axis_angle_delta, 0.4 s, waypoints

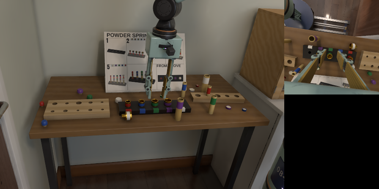R 575 -328 906, 2 0 -100, 100 0 2, 51. Base. Camera 808 509 1368, -18 -86 -48, -98 17 6

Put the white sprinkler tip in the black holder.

position: 2.3 0.6 -0.6; rotation: -0.07 0.78 0.63 0.4
base: 0.0 0.0 0.0
